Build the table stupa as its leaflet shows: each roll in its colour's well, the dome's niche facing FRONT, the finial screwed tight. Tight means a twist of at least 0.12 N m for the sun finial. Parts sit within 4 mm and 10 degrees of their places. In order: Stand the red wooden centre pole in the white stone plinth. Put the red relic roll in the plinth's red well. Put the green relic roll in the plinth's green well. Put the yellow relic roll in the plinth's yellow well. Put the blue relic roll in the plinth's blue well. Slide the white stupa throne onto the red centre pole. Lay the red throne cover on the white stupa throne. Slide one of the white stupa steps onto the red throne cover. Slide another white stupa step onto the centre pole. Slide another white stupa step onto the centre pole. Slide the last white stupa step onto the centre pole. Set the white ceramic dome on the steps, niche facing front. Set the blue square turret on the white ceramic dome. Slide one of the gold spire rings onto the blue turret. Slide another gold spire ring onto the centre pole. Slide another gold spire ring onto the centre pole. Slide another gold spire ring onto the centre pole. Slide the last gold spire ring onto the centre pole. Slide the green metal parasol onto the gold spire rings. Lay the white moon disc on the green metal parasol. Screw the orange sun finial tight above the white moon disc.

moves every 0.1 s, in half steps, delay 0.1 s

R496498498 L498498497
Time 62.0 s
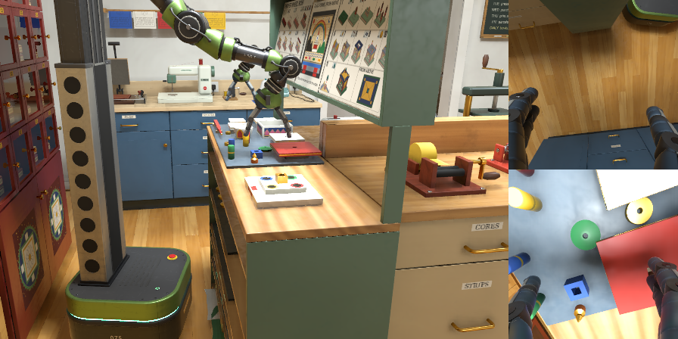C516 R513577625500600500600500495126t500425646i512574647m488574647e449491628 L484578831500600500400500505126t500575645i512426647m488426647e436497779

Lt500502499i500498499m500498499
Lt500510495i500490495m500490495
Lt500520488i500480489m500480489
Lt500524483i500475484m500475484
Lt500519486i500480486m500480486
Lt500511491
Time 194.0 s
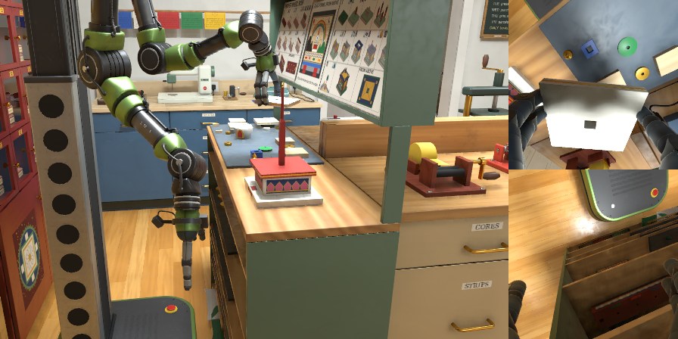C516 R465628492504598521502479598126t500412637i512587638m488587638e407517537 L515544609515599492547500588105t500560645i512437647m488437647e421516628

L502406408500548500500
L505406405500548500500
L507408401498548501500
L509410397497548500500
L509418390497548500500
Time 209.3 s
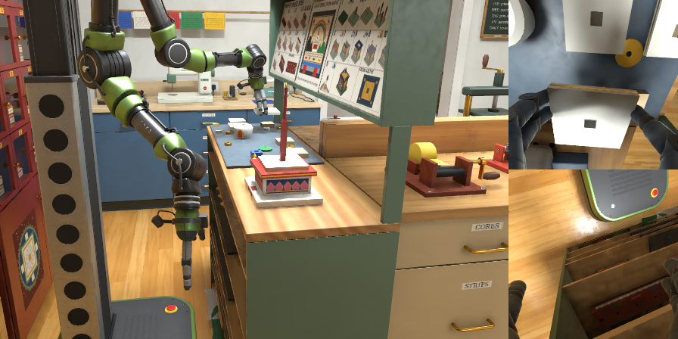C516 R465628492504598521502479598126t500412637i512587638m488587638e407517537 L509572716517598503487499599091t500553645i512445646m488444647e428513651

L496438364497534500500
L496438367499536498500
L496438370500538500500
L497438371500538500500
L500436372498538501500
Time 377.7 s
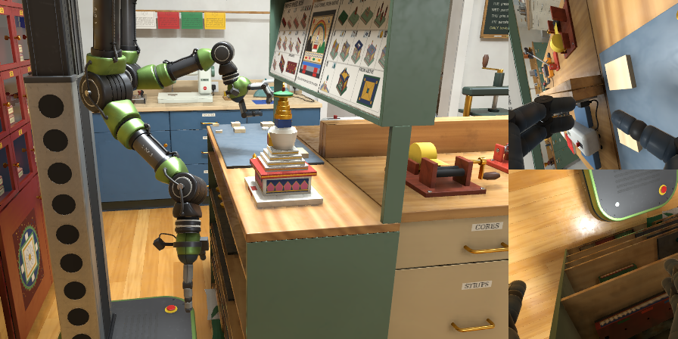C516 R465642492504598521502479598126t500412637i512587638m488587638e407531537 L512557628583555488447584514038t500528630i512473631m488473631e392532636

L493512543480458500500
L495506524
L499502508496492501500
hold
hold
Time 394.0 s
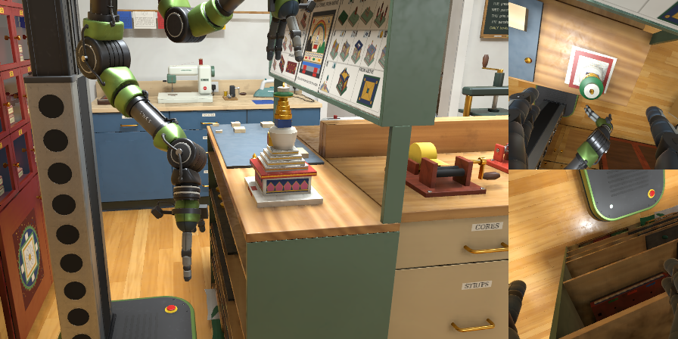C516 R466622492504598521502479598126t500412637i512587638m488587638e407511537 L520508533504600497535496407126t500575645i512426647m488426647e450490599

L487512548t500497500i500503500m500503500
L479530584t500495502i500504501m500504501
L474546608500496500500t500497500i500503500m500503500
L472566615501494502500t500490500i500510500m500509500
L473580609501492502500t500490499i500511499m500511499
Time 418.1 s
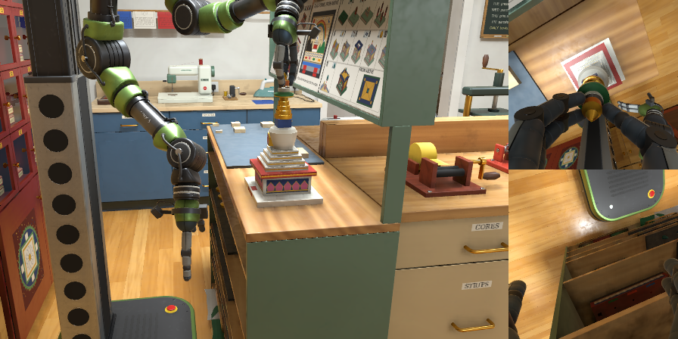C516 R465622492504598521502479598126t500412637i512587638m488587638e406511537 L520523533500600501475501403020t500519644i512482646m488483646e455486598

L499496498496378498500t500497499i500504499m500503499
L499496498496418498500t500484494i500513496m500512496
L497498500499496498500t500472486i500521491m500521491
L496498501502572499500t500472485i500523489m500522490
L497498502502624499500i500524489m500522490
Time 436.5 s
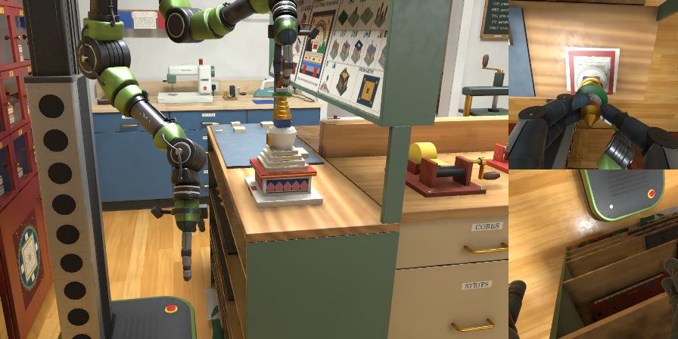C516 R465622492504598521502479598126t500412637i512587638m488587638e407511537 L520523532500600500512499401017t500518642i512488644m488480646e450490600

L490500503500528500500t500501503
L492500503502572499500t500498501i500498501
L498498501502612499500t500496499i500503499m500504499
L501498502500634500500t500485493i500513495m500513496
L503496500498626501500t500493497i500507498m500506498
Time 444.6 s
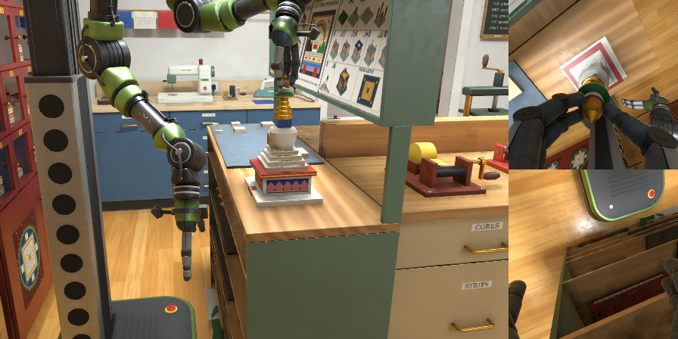C516 R465622492504598521502479598126t500412637i512587638m488587638e407511537 L520524533501600501464501407020t500519644i512481646m488482646e458483596

L497498500496352498500t500500502i500502501m500502501
L497498500496378498500t500499502m500503501
L499498498498418497500t500498501i500503501
L498498501499496498500t500499500i500500501m500501500
L494500502502572499500t500488496i500509497m500509497
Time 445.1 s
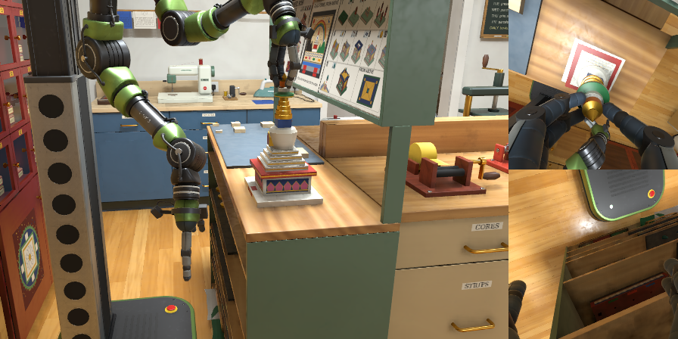C516 R465622492504598521502479598126t500412637i512587638m488587638e407511537 L520524532500600500548500412018t500519646i512483647m488484647e447493600

L495498504502624499500t500479490i500516493m500517493
L497498502500646500500t500478489i500518492m500517492
L498498501498652501500t500482492i500516494m500515494
L496496501498650501500t500487495i500512496m500511496
L496496501497626502500t500496499i500504499m500504499
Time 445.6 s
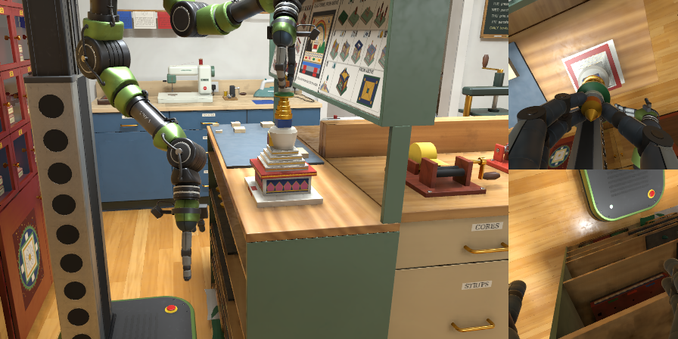C516 R465622492504598521502479598126t500412637i512587638m488587638e407511537 L520524533501600502463502407014t500516644i512484646m488486646e455486598

L496496501497588502500t500501500i500499500m500499500
L496496501497520502500t500502500i500498500m500498500
L497496500498460501500t500503500i500497500m500497500
L497498502500418500500t500503500m500497500
L497496502500400500500
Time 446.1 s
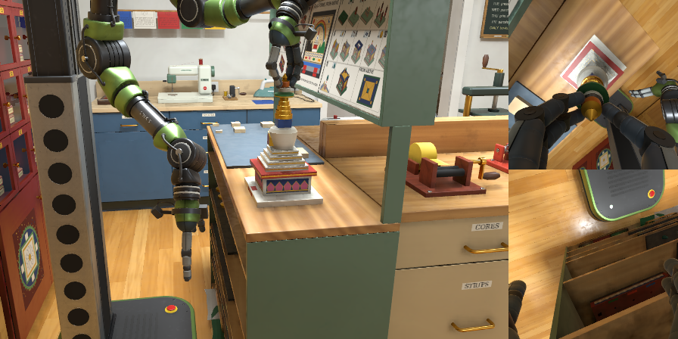C516 R465622492504598521502479598126t500412637i512587638m488587638e407511537 L520524533501600500437500422020t500519645i512481647m488483647e461479595

L497498502497394500500t500501500m500497500
L497498500497400500500t500501500i500499500m500497500
L499498498497430500500
L500498500499462498500t500501501
L498498501t500501501m500499500
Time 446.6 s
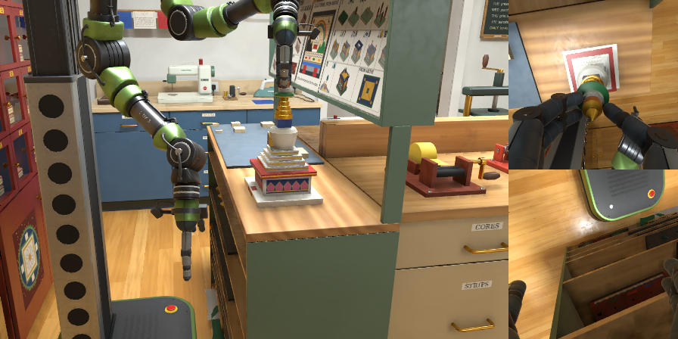C516 R465621492504598521502479598126t500412637i512587638m488587638e407511537 L520524533500600500495500400024t500521645i512480647m488480647e452489599

hold
Lt500501500
hold
Lt500495500i500506500m500505500
L497498502500504500500t500495500
L497498502500526500500t500495500m500505500
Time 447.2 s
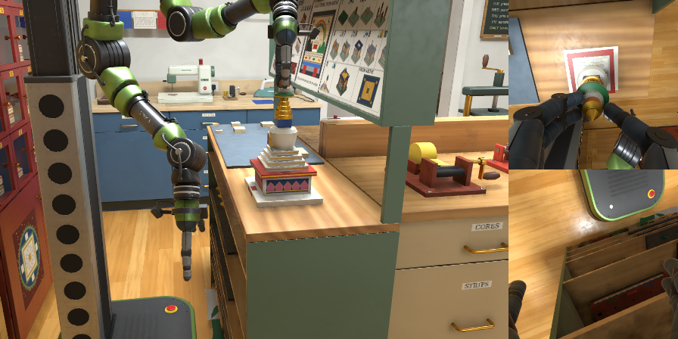C516 R465622492504598521502479598126t500412637i512587638m488587638e407511537 L520524533501600500501500400022t500520646i512481647m488481647e451489599

L497498502500564500500t500497499i500503499m500503499
L495498504500598500500t500491496i500507497m500506497
L494498502500616500500t500487494i500511495m500509496
L494496502500612500500t500494498i500505498m500504499
L494496502500594500500t500502501i500499501m500499501
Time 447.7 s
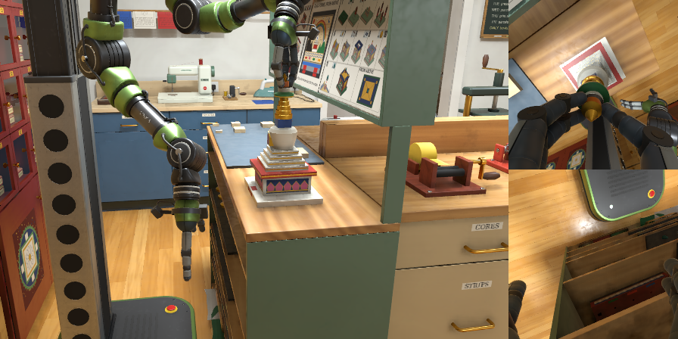C516 R465622492504598521502479598126t500412637i512587638m488587638e407511537 L520524533501600500449501414015t500516644i512484646m488485645e457484597

L496496501498538501500t500504501i500498501m500497501
L498496501500462503500t500505501i500496501m500496501
L500498503500396500500t500505500i500496500m500495500
L500498503500362500500t500503500
L497498502497350500500
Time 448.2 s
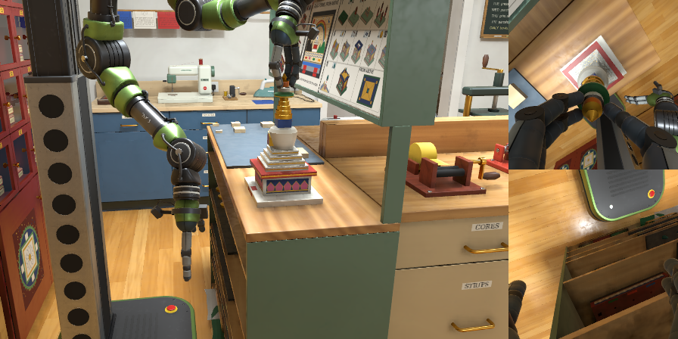C516 R465622492504598521502479598126t500412637i512587638m488587638e407511537 L520524533501600501455501411025t500522646i512480647m488480647e459482596

L497496500497348500500i500499499
L497498500496364498500t500495500i500506499m500505500
L499496498498392497500m500505500
L497498500498456497500t500495500
L497498500499536498500t500497499i500502499
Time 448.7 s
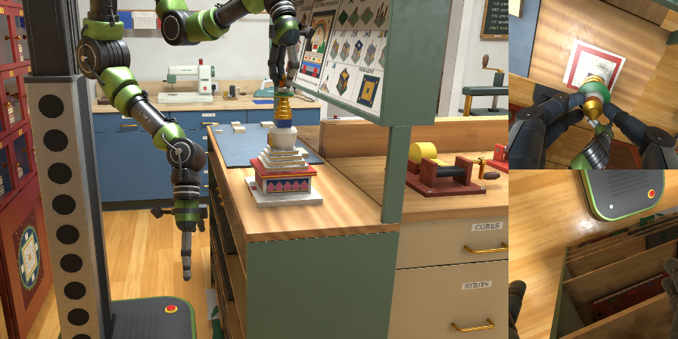C516 R465622492504598521502479598126t500412637i512587638m488587638e407511537 L520523533500600500542500409021t500520646i512482647m488482647e447492600

L496498501500602500500t500490495i500507497m500507497
L497498502500638500500t500485494i500511496m500510496
L497498502500650500500t500489496i500509497m500507497
L496496501499654498500t500487495i500511496m500509497
L496496501498638501500t500494497i500506498m500504498
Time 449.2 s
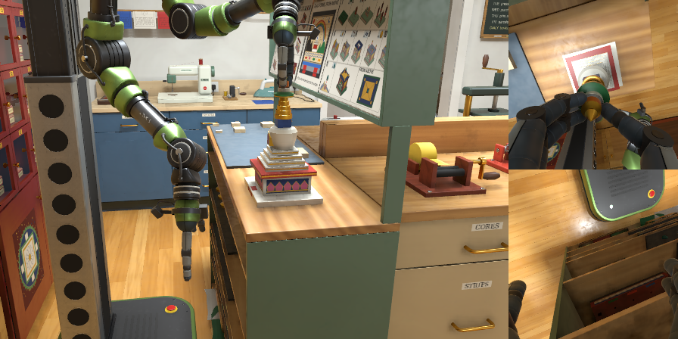C516 R465622492504598521502479598126t500412637i512587638m488587638e407511537 L520524533501600501473501404015t500516644i512484646m488485645e454487598

L496496501497610502500t500501500i500500501m500500501
L496496501498546504500t500502500i500498500m500498500
L497496502498464501500t500503500i500497500m500497500
L497498502500398500500
L497498502500362500500
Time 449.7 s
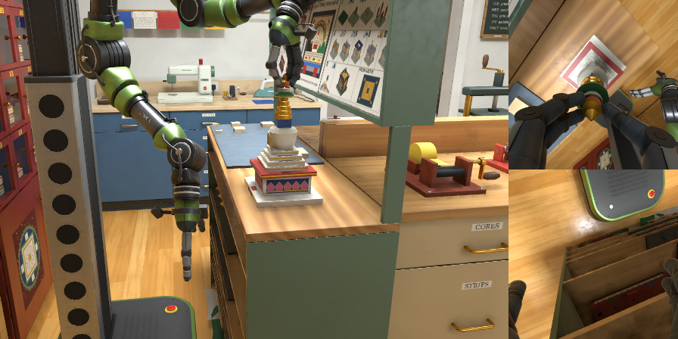C516 R465622492504598521502479598126t500412637i512587638m488587638e407511537 L520524533501600500432500427019t500519644i512482646m488483646e461479594

L496498501498350501500i500499500m500498500
L497498500497348500500t500501501i500499500
L499498498496364498500t500498501i500504500m500503501
L499498498498392497500m500503501
L500498500498454497500t500496501
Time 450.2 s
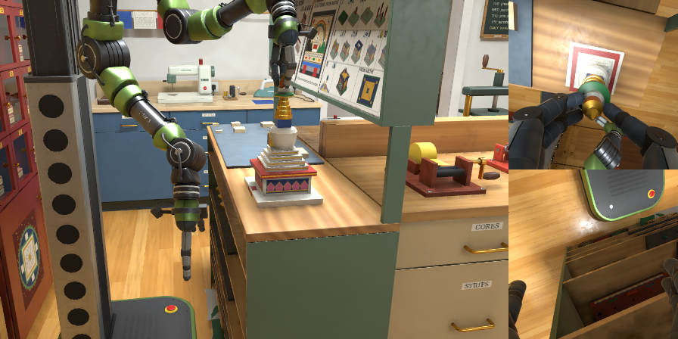C516 R465621492504598521502479598126t500412637i512587638m488587638e407511537 L520524533499600500535500406021t500520645i512482646m488482646e449491599

L498498501500536497500t500495499i500503499m500503499
L497498502502602499500t500485494i500511496m500511496
L496498501500638500500t500484492i500513495m500512495
L496498501498650501500t500488494i500511496m500509496
L496496501498654501500t500486494i500513495m500511496
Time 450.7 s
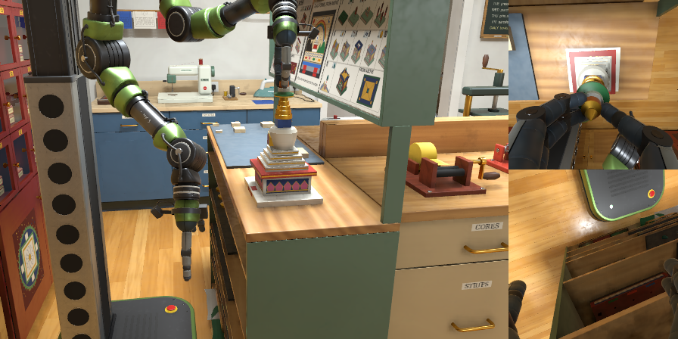C516 R465622492504598521502479598126t500412637i512587638m488587638e407511537 L520524533501600501495501400014t500516644i512484646m488486646e451490599

L496496501498640501500t500493498i500507498m500505499
L494494502498610501500t500500501i500500501m500500501
L494494502497556502500t500501500i500498500m500498500
L496496501498490501500t500502500i500497500m500497500
L498498501498440501500t500503499i500497499m500497499
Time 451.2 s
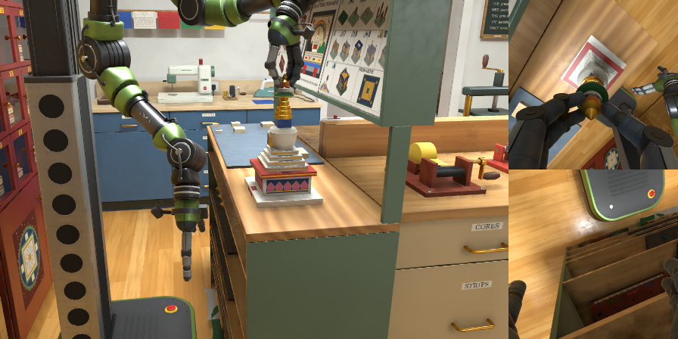C516 R465622492504598521502479598126t500412637i512587638m488587638e407511537 L520523533501600500427500432018t500517645i512482647m488484646e461478594

L498498501500412500500t500502500
L497500502498404501500i500499500
L496498501498400501500t500501500m500498500
L497498500497418500500t500502501m500498501
L497498500499448498500i500499501m500498501
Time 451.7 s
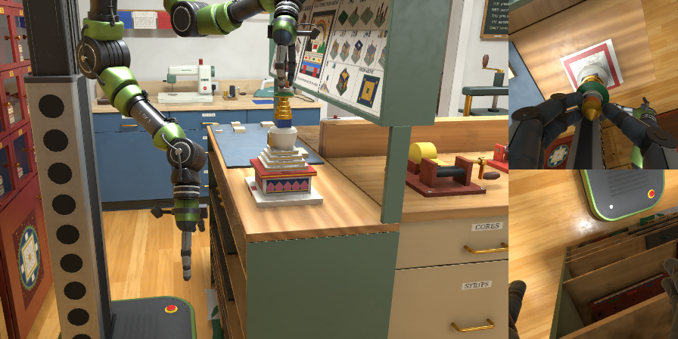C516 R465622492504598521502479598126t500412637i512587638m488587638e407511537 L520524533500600500481500402023t500520645i512480646m488481646e455486598

Lm500498501
Lt500501500
hold
hold
L498498501500498500500t500502500i500499500m500498500
L500498503500494500500
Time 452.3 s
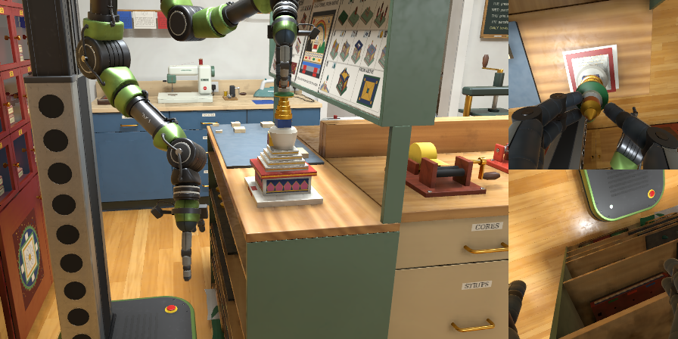C516 R465622492504598521502479598126t500412637i512587638m488587638e407511537 L520524532501600500496500400026t500522645i512478647m488479647e452489599

L500498503500484500500
L500498503500474500500t500496500i500505500m500505500
L498498504500476500500i500506500
Lt500495500i500506500
L497498502t500495500i500506499m500505500
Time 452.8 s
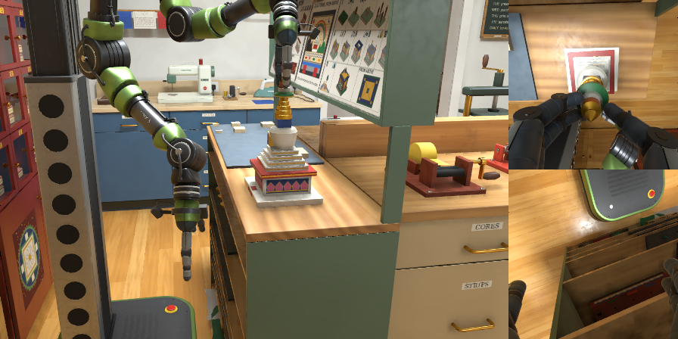C516 R465622492504598521502479598126t500412637i512587638m488587638e407511537 L520524532500600500506500400025t500522645i512480647m488479647e451490599

Lt500495500i500506499m500505500
Lt500501500i500503500m500505500
Lt500494498i500505498m500505498
Lt500481491i500514494m500514494
Lt500470484i500523489m500522489
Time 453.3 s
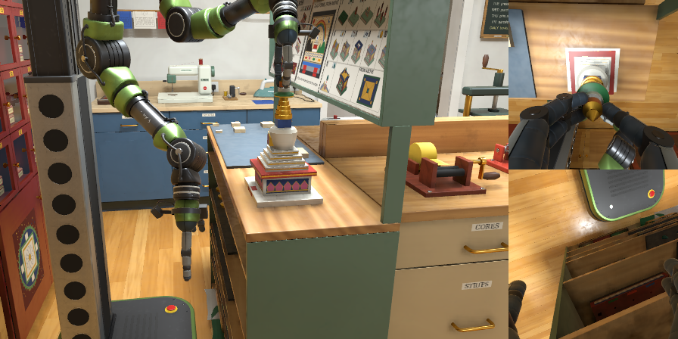C516 R465622492504598521502479598126t500412637i512587638m488587638e407511537 L520523533500600500510500401016t500518645i512486647m488485647e451490599

Lt500469482i500524488m500524488
Li500524488m500525488
hold
Lt500471484
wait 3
L497498502499510498500
L497498502499520498500
L496496501500526500500
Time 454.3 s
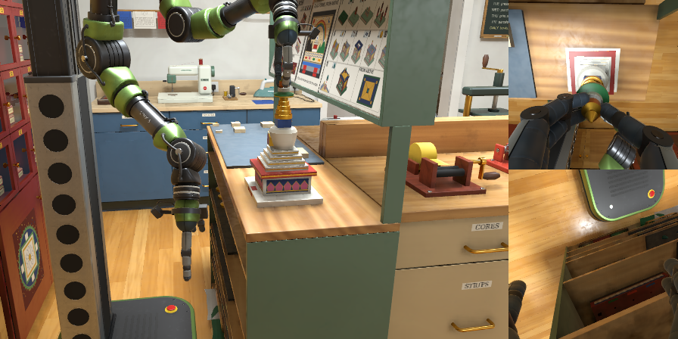C516 R465622492504598521502479598126t500412637i512587638m488587638e407511537 L520524533500600500509500400012t500516644i512487646m488485646e451490599

L496496501500528500500
L496496501498530501500
L496498501498530501500
L497498502498530501500
L497498502499530498500
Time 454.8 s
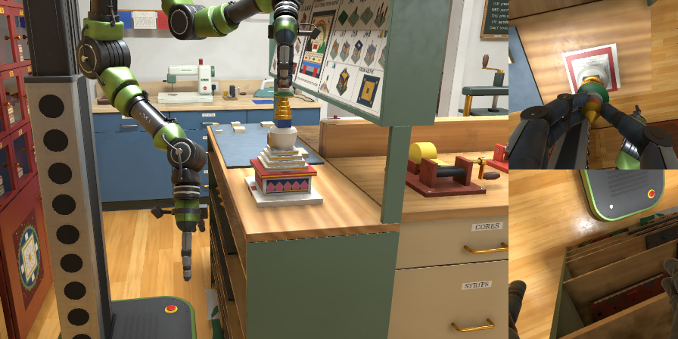C516 R465622492504598521502479598126t500412637i512587638m488587638e407511537 L520524533500600500489500401012t500516644i512487646m488485646e453488599

L497496502499530498500
L497496502499530498500
L497496502500530500500
L496496501500530500500
L496496501500530500500
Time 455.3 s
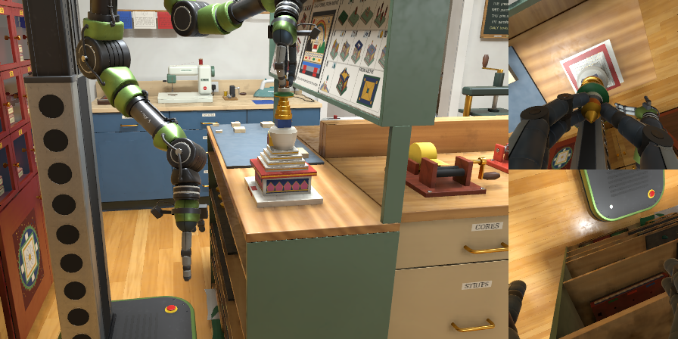C516 R465622492504598521502479598126t500412637i512587638m488587638e407511537 L520524533501600500468500405012t500516644i512487646m488485646e456485598

L496496501498530501500
L494496502498530501500
L494496502500530500500m500526487
L496496501500524500500
L497496502500518500500
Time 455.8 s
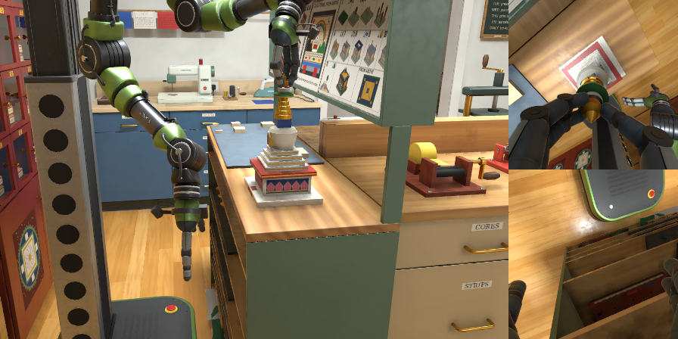C516 R465622492504598521502479598126t500412637i512587638m488587638e407511537 L520524533500600500448500414012t500516644i512487646m488485646e458482596

L497496502500514500500
L497496502500512500500
L497496502500510500500
L497496502498510501500
L497496502497510500500
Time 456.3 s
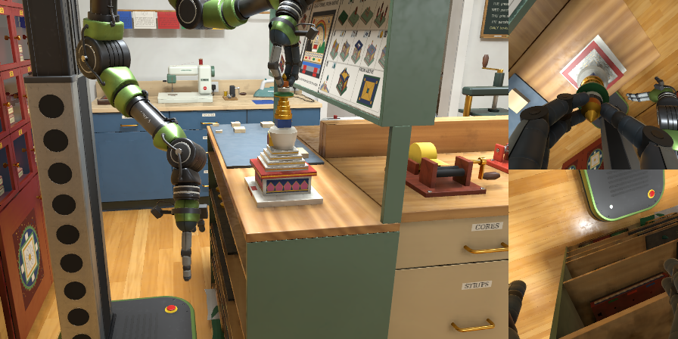C516 R465622492504598521502479598126t500412637i512587638m488587638e407511537 L520524533500600501440501420012t500516644i512487646m488486646e460480595

L497496502499512498500
L497496502500512500500
L497496502500512500500
L497496502500510500500
L497496502500510500500
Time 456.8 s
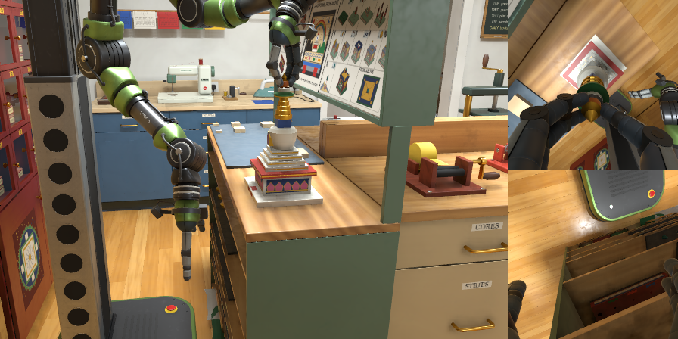C516 R465622492504598521502479598126t500412637i512587638m488587638e407511537 L520524533501600500434500425012t500516644i512487646m488486646e461479595

L497498502500500500500
hold
hold
hold
hold
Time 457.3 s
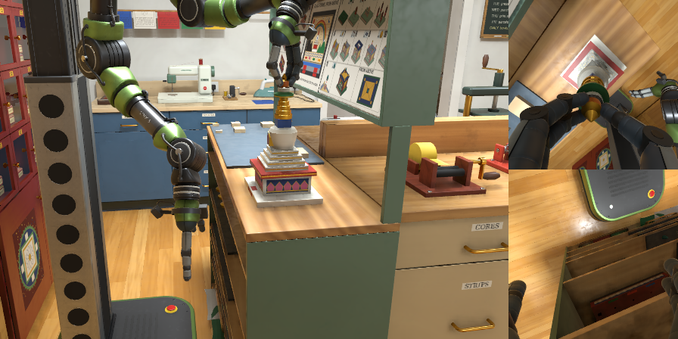C516 R465622492504598521502479598126t500412637i512587638m488587638e407511537 L520524533501600500433501426012t500516644i512486646m488486646e461479594

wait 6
Lt500477488i500520491m500520490
Lt500491496i500508497m500508497
L497500502t500501500i500499500m500499500
Lt500502500i500498500m500498500
Lt500502500i500497500m500497500
Lt500503500i500497500m500496500
Lt500512501i500486500m500486500
Lt500514501i500485500m500484500
Lt500510501i500489500m500489500
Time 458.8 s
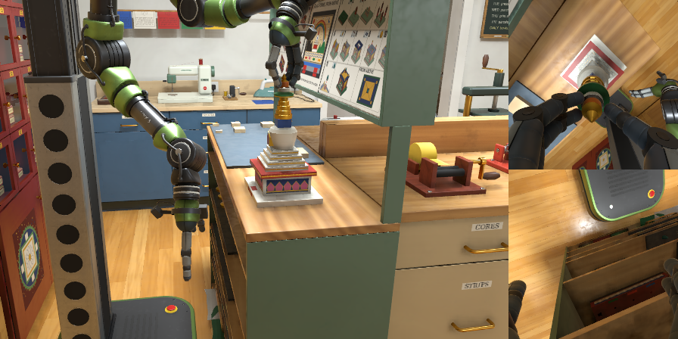C516 R465622492504598521502479598126t500412637i512587638m488587638e407511537 L520524533500600500433500426024t500522645i512480646m488480646e461479595

hold
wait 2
L497496502t500504500i500496500m500497500
L497486502t500508500i500492500m500493500
L497474502500498500500t500507500i500493500
L497458502500492500500
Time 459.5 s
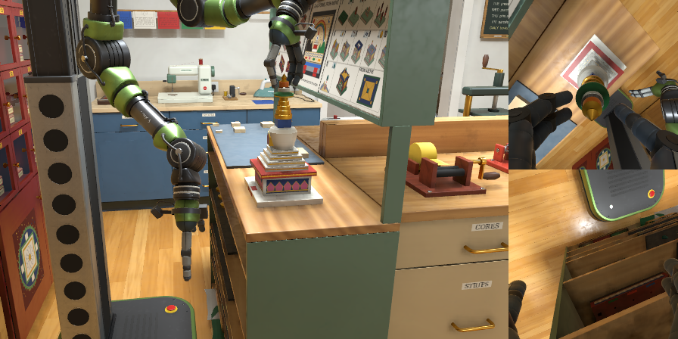C516 R465622492504598521502479598126t500412637i512587638m488587638e407511537 L520523533500600500433500426051t500535645i512467646m488467646e461479595

L497446502500484500500
L487442510500472500500
L476446521500462500500
L455456540500456500500
L434468556500454500500
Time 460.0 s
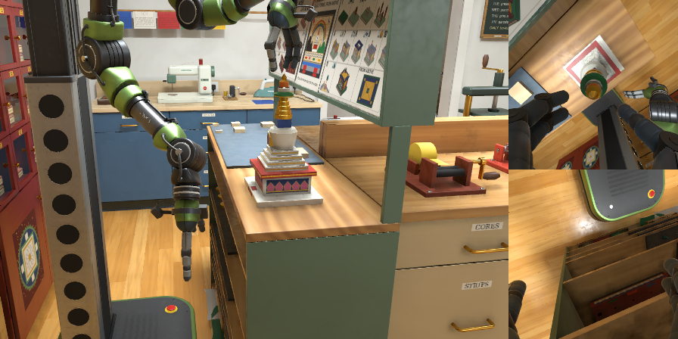C516 R465622492504598521502479598126t500412637i512587638m488587638e407511537 L519513534500600500444501417059t500539645i512462646m488462646e459481596

L414482571500452500500
L401492581500452500500
L398504584500452500500
L401512581500452500500
L410516574501454502500
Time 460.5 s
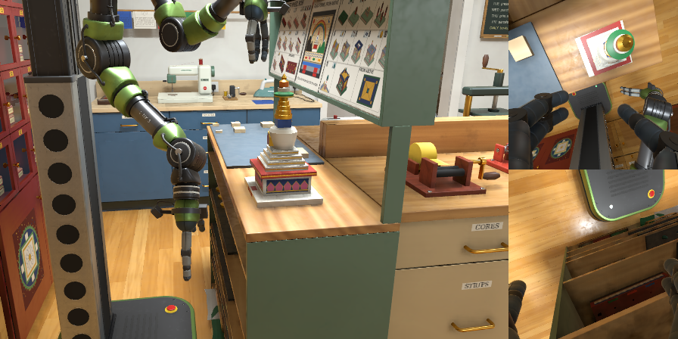C516 R465621492504598521502479598126t500412637i512587638m488587638e407511537 L500510550501600500478500402059t500539645i512462646m488462646e444497607

L422516565501458502500
L437514553501464502500
L453512541500470500500
L469508526500480500500
hold
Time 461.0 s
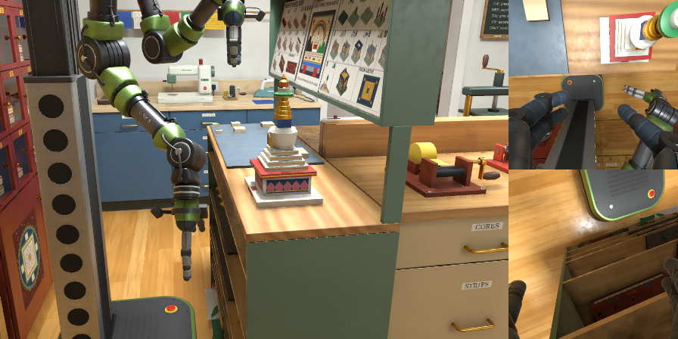C516 R465621492504598521502479598126t500412637i512587638m488587638e407511537 L487513562501600500506500400059t500539645i512462646m488462646e428507618

hold
hold
hold
hold
hold
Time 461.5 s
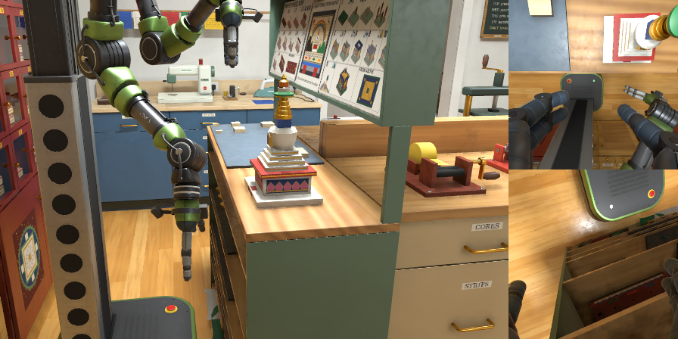C516 R465622492504598521502479598126t500412637i512587638m488587638e407511537 L486513563501600500509500400059t500539645i512462646m488462646e426508619

hold
hold
hold
hold
hold
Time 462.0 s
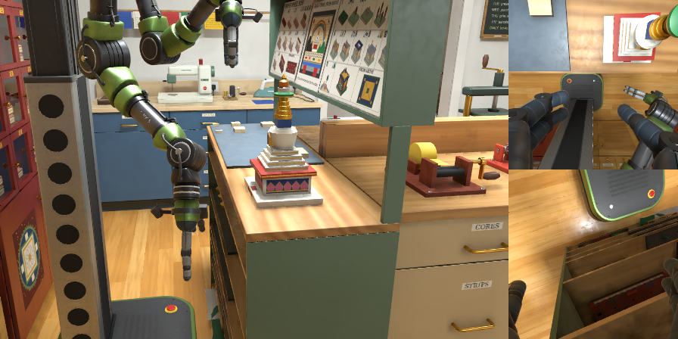C516 R465622492504598521502479598126t500412637i512587638m488587638e407511537 L486513563501600500509500400059t500539645i512462646m488462646e426508619

done
